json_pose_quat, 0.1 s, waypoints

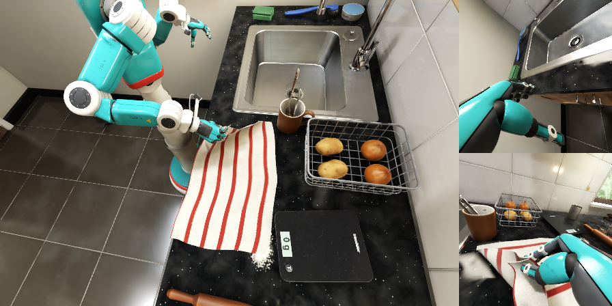R 98 -408 109, 67 4 -75, 15 -99 7, 0, tips 10 20 82, 15 29 81, 3 31 83, -8 28 80, -18 30 72. L 253 -25 129, 0 0 -100, -100 0 0, 63, tips 10 8 81, 14 -69 82, 3 -70 83, -8 -70 80, -19 -69 68. Camera -58 -731 625, 21 43 -88, 81 -58 -9
{"right": {"position": [0.098, -0.408, 0.109], "rotation": [0.008, 0.931, 0.081, 0.357], "gripper": 0.000, "thumb": [0.010, 0.020, 0.082], "index": [0.015, 0.029, 0.081], "middle": [0.003, 0.031, 0.083], "ring": [-0.008, 0.028, 0.080], "little": [-0.018, 0.030, 0.072]}, "left": {"position": [0.253, -0.025, 0.129], "rotation": [0.000, -0.707, 0.707, 0.001], "gripper": 0.063, "thumb": [0.010, 0.008, 0.081], "index": [0.014, -0.069, 0.082], "middle": [0.003, -0.070, 0.083], "ring": [-0.008, -0.070, 0.080], "little": [-0.019, -0.069, 0.068]}}

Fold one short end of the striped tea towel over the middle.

{"right": {"position": [0.079, -0.439, 0.114], "rotation": [0.040, 0.912, 0.033, 0.406], "thumb": [0.011, 0.033, 0.078], "index": [0.013, 0.024, 0.079], "middle": [0.003, 0.027, 0.081]}, "left": {"position": [0.253, -0.024, 0.129]}}
